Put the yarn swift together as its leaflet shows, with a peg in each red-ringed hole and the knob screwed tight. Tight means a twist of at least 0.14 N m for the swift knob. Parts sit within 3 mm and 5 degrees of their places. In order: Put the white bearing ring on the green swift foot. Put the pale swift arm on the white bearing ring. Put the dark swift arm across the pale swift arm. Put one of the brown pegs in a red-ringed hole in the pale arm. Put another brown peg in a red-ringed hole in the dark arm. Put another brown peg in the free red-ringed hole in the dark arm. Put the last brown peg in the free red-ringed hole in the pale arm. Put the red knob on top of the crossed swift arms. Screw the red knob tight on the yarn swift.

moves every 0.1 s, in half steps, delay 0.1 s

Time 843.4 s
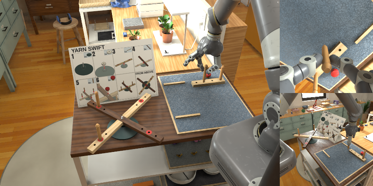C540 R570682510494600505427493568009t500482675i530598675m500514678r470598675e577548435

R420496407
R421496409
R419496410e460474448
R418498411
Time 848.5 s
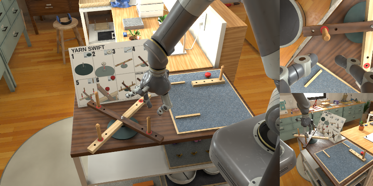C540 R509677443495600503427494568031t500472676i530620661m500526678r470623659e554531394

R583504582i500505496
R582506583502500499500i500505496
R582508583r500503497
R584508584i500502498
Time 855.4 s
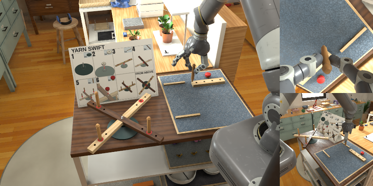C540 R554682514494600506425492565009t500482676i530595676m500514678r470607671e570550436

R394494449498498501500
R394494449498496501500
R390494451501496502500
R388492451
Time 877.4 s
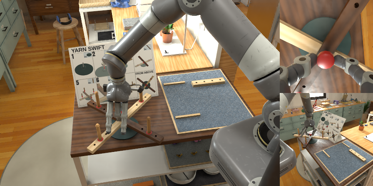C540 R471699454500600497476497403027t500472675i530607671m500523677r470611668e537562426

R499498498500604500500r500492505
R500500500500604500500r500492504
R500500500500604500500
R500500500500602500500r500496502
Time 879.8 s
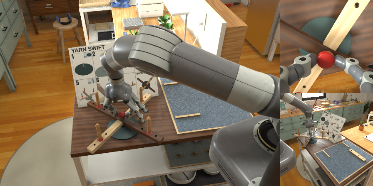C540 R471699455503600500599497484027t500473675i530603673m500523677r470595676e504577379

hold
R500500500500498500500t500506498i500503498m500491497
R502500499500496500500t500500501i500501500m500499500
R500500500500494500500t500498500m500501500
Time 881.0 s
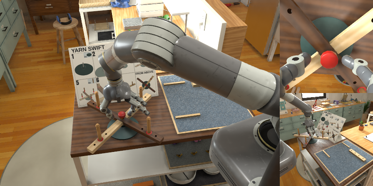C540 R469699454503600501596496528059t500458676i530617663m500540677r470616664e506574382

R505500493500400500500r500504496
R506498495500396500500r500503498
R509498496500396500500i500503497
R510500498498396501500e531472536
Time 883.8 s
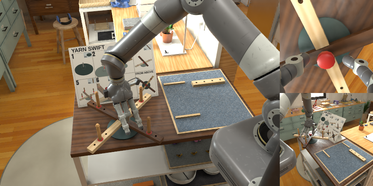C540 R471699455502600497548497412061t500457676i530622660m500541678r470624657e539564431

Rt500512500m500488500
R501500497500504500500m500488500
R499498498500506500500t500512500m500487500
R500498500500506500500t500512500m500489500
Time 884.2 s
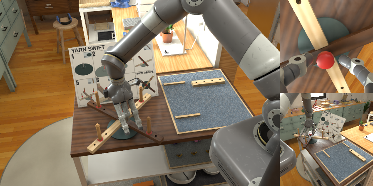C540 R471699454502600497546497411044t500465676i530621660m500532678r470624657e539564431

R500500500500510500500t500502500i500503497m500496499
R502500499500524500500t500505498i500501499m500492497r500497502
R502500499500542500500t500509496i500498502m500485494r500494505
R500500500500564500500t500513496i500494504m500483494r500493506
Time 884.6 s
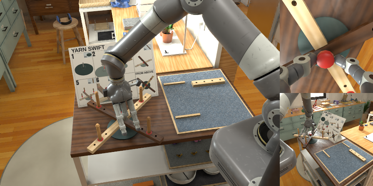C540 R471699454502600497536497407030t500470676i530620661m500524678r470623658e539564430

R500500500498582501500i500493505r500492506
R502498499498594501500t500514496i500492505m500482494r500492506
R502498499499602498500i500492505r500492506
R502500499499604498500i500492505r500492505
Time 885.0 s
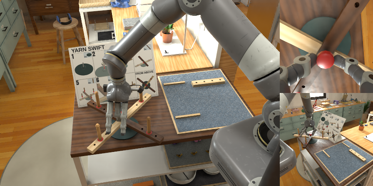C540 R471699454499600496476496403028t500472675i530612667m500523677r470614666e537562427

R501500497500604500500t500513496i500492505r500492505e477488462
R501500497500604500500i500492505
R501500497500604500500i500493503r500494503
R501500497500604500500
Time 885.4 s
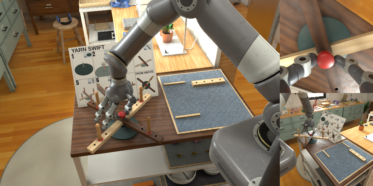C540 R471699455497600498413496451027t500472675i530602673m500523677r470605672e532560419

R500500496500604500500i500497501r500495502
R500500496500604500500i500497501r500495502
R500500496500602500500r500495502
R500500496500602500500
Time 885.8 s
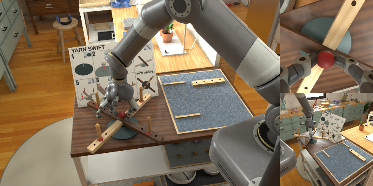C540 R471699455496600501405496530027t500472675i530597675m500523677r470598675e527559411

R498500496500604500500
R498500496500604500500e465512450
R498500496500604500500
R498500496500604500500
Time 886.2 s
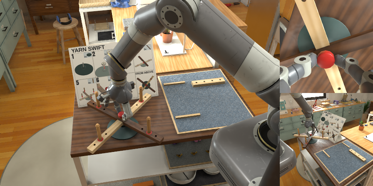C540 R471699455498600503456496589027t500472675i530595676m500523677r470595676e520561401

R498500496500604500500
R498500496500602500500
R499500498500602500500
R499500498500604500500
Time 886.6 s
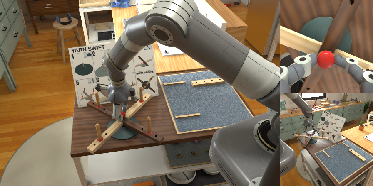C540 R471699455501600504534496594027t500472675i530595676m500523677r470595676e514565392

R499500498500604500500e471534458
R499500498500602500500
R499500498500602500500
R500500500500594500500
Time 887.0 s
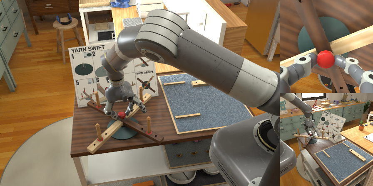C540 R471699454503600502592496540027t500472675i530595676m500523678r470595676e508572383

R500500500500578500500
R500500500500544500500
R500500500500514500500
hold
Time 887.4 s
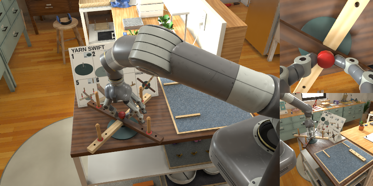C540 R471699454504600500599496484027t500472675i530595676m500523678r470595676e504577379

hold
R500500500500496500500t500509497m500486495
R501498502t500503499m500495499
R501498502500496500500t500499500m500501500
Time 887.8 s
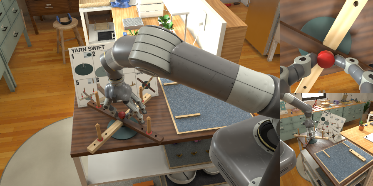C540 R471699454504600500599496484027t500472675i530595676m500523678r470595676e504577379

R500500500500494500500t500498500m500502500
R500500500501488502500t500497500m500503500
R498500501501480502500t500496500m500504500
R494500501500466500500t500488500i500514493m500513500r500514493
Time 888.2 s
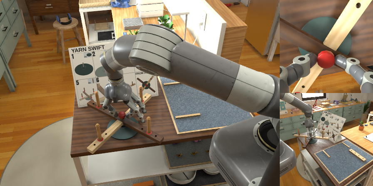C540 R471699454503600500599497489033t500470675i530595676m500526678r470595676e505577379

R490500498500448500500t500488500i500517491m500514500r500520489
R491500495500432500500i500520488m500511500r500519488
R492500493500418500500t500495500i500515489r500514489
R497498493500408500500i500512491r500510492
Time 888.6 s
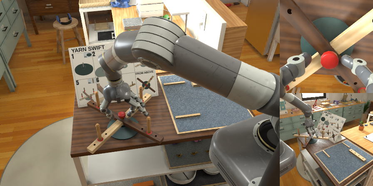C540 R469699454503600501596497528057t500459675i530612667m500539678r470613666e507573382

R504498494500400500500i500508494r500507494e522468523
R508498494500396500500r500504497
R508500494500396500500i500501499r500502498
R510500498498396501500
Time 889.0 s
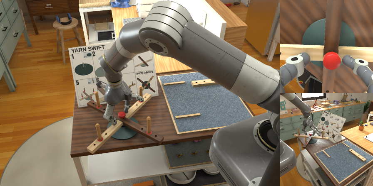C540 R469699452501600504549496587061t500457675i530624658m500541678r470623658e512567388

R511500499498396501500i500502498
R510500502500396500500
R511500504500396500500
R509500505500396500500
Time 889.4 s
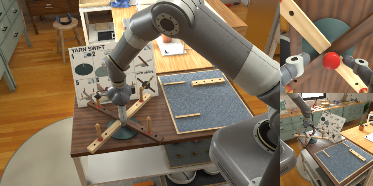C540 R471699452498600503470496595061t500457675i530623659m500541678r470624657e519560398

R508498507500396500500
R506498508498396501500
R503500507498396501500e528500544
R502500510500396500500e523504540
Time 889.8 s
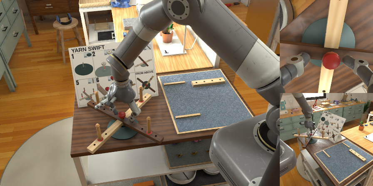C540 R473699453496600501410496543061t500457675i530623659m500541678r470624657e527558409

R500500509500396500500
R498500510500396500500
R497500508500396500500
R495498507500396500500
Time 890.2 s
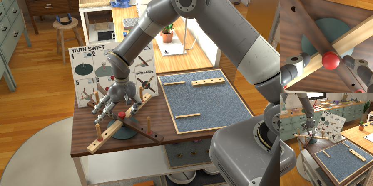C540 R473699455497600498407496462061t500457675i530623659m500541678r470624657e532559419

R494500505500396500500
R494502505500396500500
R493500503500396500500
R494500496500402500500
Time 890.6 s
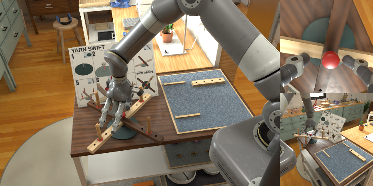C540 R472699457499600497465497407061t500457675i530623659m500541678r470624657e537562427

R494500492500412500500e506508513
R498500487500424500500e503504507
R503500488500438500500
R503500492500464500500
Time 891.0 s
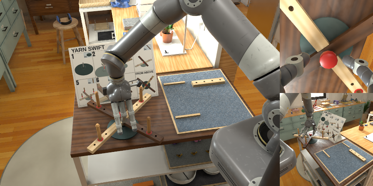C540 R471699455502600497533497406061t500457675i530623659m500541678r470624657e539564431

hold
hold
hold
R502500499500504500500t500504500i500502498m500496500
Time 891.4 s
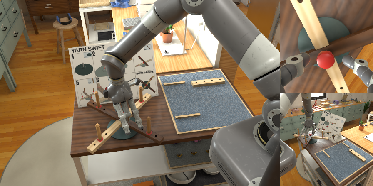C540 R471699454502600497548497412061t500457675i530623659m500541678r470624657e539565431

Rt500512500m500488500
R500498500500504500500m500488500
R500498500500506500500t500512500m500488500
R500498500500508500500t500511500m500489500
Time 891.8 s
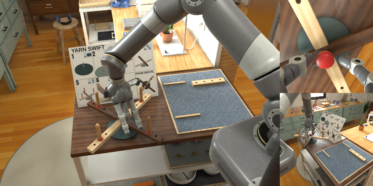C540 R471699454502600497546497411044t500465676i530622659m500532678r470624657e539564431

R500500500500510500500t500502500i500502498m500496499r500500501
R500500500500524500500t500505498i500499500m500492497r500497503
R502500499500542500500t500509496i500496503m500486494r500493506
R503500501500564500500t500512496i500494505m500483494r500493506
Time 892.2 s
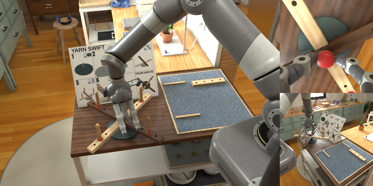C540 R471699454502600497535497406030t500471676i530620661m500524677r470624657e539564430

R503500501500582500500i500495504r500492506
R503500501500594500500t500513496i500496503m500483494r500492506
R502500499500602500500i500496503r500492506
R502500499500604500500i500496502m500483495r500492505
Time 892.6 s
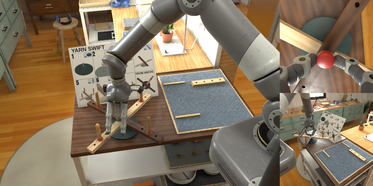C540 R471699454500600497476497403028t500472675i530612667m500523677r470614665e536562427

R502500499498604501500i500497502r500492505e479490466
R502500499498604501500i500498501r500492505
R501500497500604500500i500495503m500483494r500492505
R501500497499604498500i500496502
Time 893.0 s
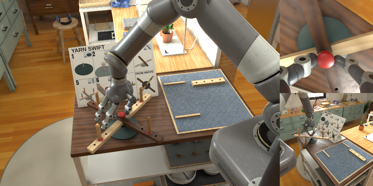C540 R471699455497600498413496450027t500472675i530608670m500523677r470605672e532560420

R501500497499604498500i500496502r500497501
R501500497500604500500i500497502
R499500498500604500500i500496502r500499500
R499502498500604500500r500497501
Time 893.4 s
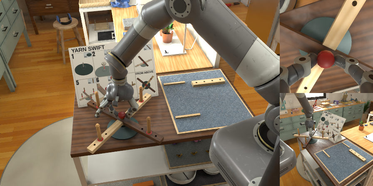C540 R471699455496600500404496529027t500472675i530603673m500523677r470599675e527559411

R499502498500604500500i500499500r500496502
R498500496500604500500i500498501
R497500499500604500500e464516448
R497502499500604500500
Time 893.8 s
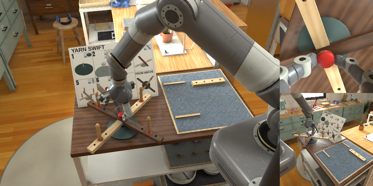C540 R471699455497600503455497589027t500472675i530600674m500523677r470595676e521561402

R497500499500604500500
R498500501500606500500
R498502501500604500500
R498502501502604499500
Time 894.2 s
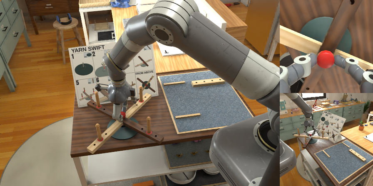C540 R471699455500600503534497594027t500472675i530598675m500523677r470595677e514565392

R498502501500604500500
R498502501500604500500
R498502501500602500500
R498502501500594500500
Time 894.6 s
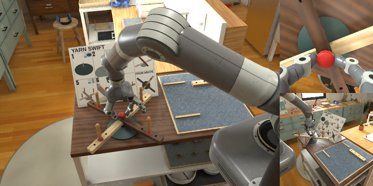C540 R471699455503600502592497540027t500472675i530598675m500523677r470595677e508571384

R498502501500580500500
R501502502500546500500
R501502502500516500500
hold
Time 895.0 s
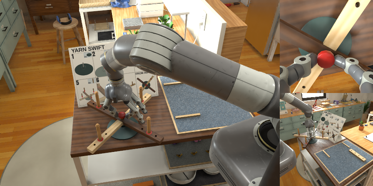C540 R471699454503600500599497484027t500472675i530598675m500523677r470595677e505577380

hold
R501500502500496500500t500509497i500499500m500487496
R501500502500494500500t500503499m500495499
R501500502500494500500t500499500i500501500m500501500
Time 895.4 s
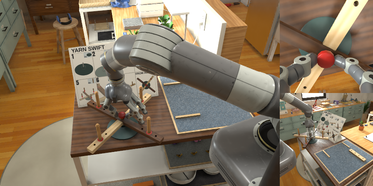C540 R471699454503600500599497484027t500472675i530598676m500523677r470595677e505577380

R501500502500494500500t500498500i500501500m500502500
R499502503500490500500t500497500m500503500
R499502503500482500500t500496500m500504500
R496500500500466500500t500488500i500513492m500514500r500515492e502496504
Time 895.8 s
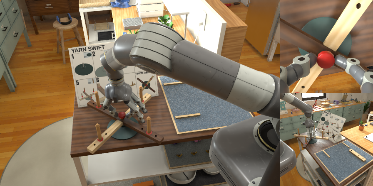C540 R471699455503600500599497489033t500470675i530598675m500526677r470595677e505576380

R491500500500448500500t500488500i500519488m500514500r500520488
R491500495500430500500i500519487r500520487
R492500493500418500500i500513490m500505500r500515489
R498498492500408500500t500498501i500509493r500511492
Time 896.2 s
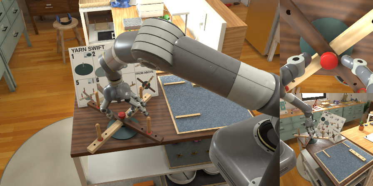C540 R469700455503600501596496528057t500459675i530615665m500539678r470613666e506574383

R503500492500400500500r500507495
R506498495501396502500i500503497r500503497
R509498496498396501500r500501499
R510498498500396500500r500503497
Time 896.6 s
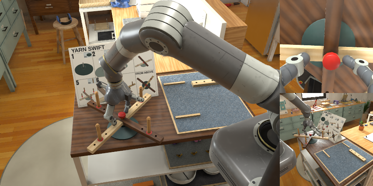C540 R470700453501600504549496587061t500457676i530624658m500541678r470623659e512566389

R511500499500396500500r500503497
R509500500500396500500r500504497
R510500502498396501500
R509498505498396501500r500502498e530486545
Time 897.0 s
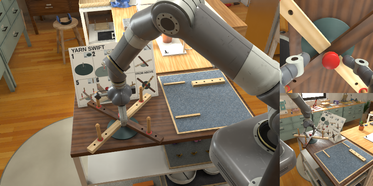C540 R472700453498600504470496595061t500457676i530624657m500541678r470622659e519560398

R508498507500396500500r500501499
R505500506500396500500
R504500509500396500500
R503498512500396500500
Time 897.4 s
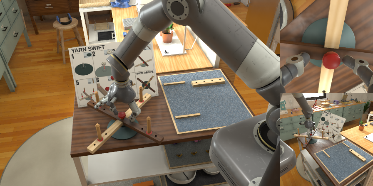C540 R473700453496600501409496542061t500457676i530624657m500541678r470625657e526558409

R500498509500396500500
R497500508500396500500
R497502508500396500500
R496500506500396500500
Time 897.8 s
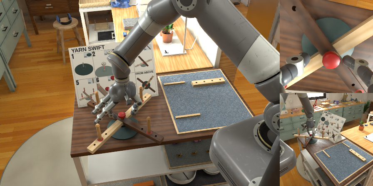C540 R473699456497600498408496462061t500457676i530624657m500541678r470625657e533559419

R494500505500396500500
R491500504500396500500e511518528
R490502502500398500500e507518523
R494502496500404500500
